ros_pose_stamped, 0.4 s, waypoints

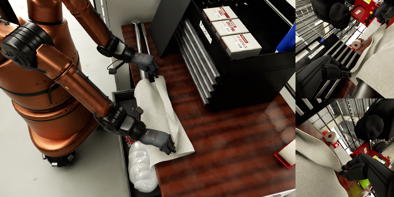R 768 -72 750, 60 8 -79, 79 11 61, 0, tips 12 36 104, 15 44 106, 5 38 53, -8 36 47. L 567 155 777, 59 15 -79, -77 -16 -61, 0, tips 11 -36 106, 15 -42 105, 5 -38 53, -8 -36 47. Camera 854 -364 1417, -32 51 -80, 84 54 1
right_pose: {position: {x: 0.7676, y: -0.0722, z: 0.7496}, orientation: {x: 0.621, y: 0.715, z: 0.242, w: 0.211}}
right_gripper: {position: 0.0000}
right_thumb: {thumb_x: 0.0116, thumb_y: 0.0361, thumb_z: 0.1044}
right_index: {index_x: 0.0147, index_y: 0.0439, index_z: 0.1058}
right_middle: {middle_x: 0.0054, middle_y: 0.0378, middle_z: 0.0527}
right_ring: {ring_x: -0.0083, ring_y: 0.0357, ring_z: 0.0470}
left_pose: {position: {x: 0.5672, y: 0.1549, z: 0.7773}, orientation: {x: -0.738, y: 0.593, z: -0.195, w: 0.257}}
left_gripper: {position: 0.0000}
left_thumb: {thumb_x: 0.0109, thumb_y: -0.0356, thumb_z: 0.1055}
left_index: {index_x: 0.0146, index_y: -0.0423, index_z: 0.1053}
left_middle: {middle_x: 0.0055, middle_y: -0.0381, middle_z: 0.0530}
left_ring: {ring_x: -0.0084, ring_y: -0.0359, ring_z: 0.0470}

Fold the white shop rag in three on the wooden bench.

right_pose: {position: {x: 0.7682, y: -0.0722, z: 0.7424}, orientation: {x: 0.621, y: 0.715, z: 0.242, w: 0.211}}
right_thumb: {thumb_x: 0.0142, thumb_y: 0.0508, thumb_z: 0.0989}
right_index: {index_x: 0.0167, index_y: 0.0274, index_z: 0.0987}
right_middle: {middle_x: 0.0054, middle_y: 0.0378, middle_z: 0.0526}
right_ring: {ring_x: -0.0082, ring_y: 0.0350, ring_z: 0.0477}
left_pose: {position: {x: 0.5671, y: 0.1552, z: 0.7770}, orientation: {x: -0.738, y: 0.593, z: -0.195, w: 0.257}}
left_gripper: {position: 0.0001}
left_thumb: {thumb_x: 0.0143, thumb_y: -0.0530, thumb_z: 0.0997}
left_index: {index_x: 0.0168, index_y: -0.0270, index_z: 0.0990}
left_middle: {middle_x: 0.0055, middle_y: -0.0381, middle_z: 0.0527}
left_ring: {ring_x: -0.0084, ring_y: -0.0357, ring_z: 0.0472}
